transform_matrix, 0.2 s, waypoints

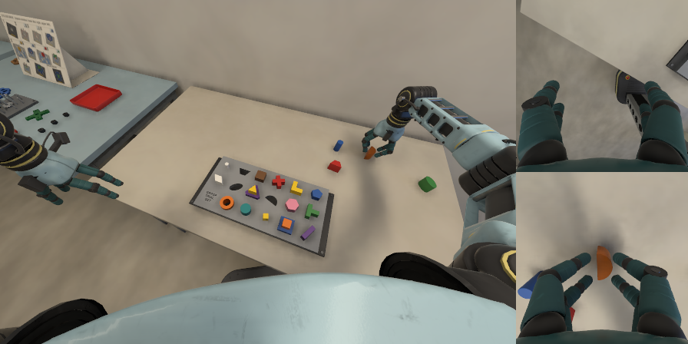R 515 -519 40, 0 0 -100, -67 -75 0, 29, tips 19 -22 131, 19 22 131, -19 22 131, -19 -22 131. L 377 398 165, 0 0 -100, 0 -100 0, 112, tips 19 66 131, 19 -66 131, -19 -66 131, -19 66 131. Base. Camera 123 -9 560, 55 -7 -83, -13 -99 0
right matrix: 0.745 -0.667 -0.001 0.515 -0.667 -0.745 0.000 -0.519 -0.001 0.001 -1.000 0.040; gripper: 0.029; thumb: 0.019 -0.022 0.131; index: 0.019 0.022 0.131; middle: -0.019 0.022 0.131; ring: -0.019 -0.022 0.131
left matrix: 1.000 0.000 -0.002 0.377 0.000 -1.000 0.001 0.398 -0.002 -0.001 -1.000 0.165; gripper: 0.112; thumb: 0.019 0.066 0.131; index: 0.019 -0.066 0.131; middle: -0.019 -0.066 0.131; ring: -0.019 0.066 0.131
base: 0.000 0.000 0.000

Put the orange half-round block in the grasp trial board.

right matrix: 0.745 -0.667 -0.001 0.515 -0.667 -0.745 0.000 -0.519 -0.001 0.001 -1.000 0.032; thumb: 0.019 -0.023 0.131
left matrix: 1.000 0.000 -0.002 0.378 0.000 -1.000 0.000 0.398 -0.002 0.000 -1.000 0.165
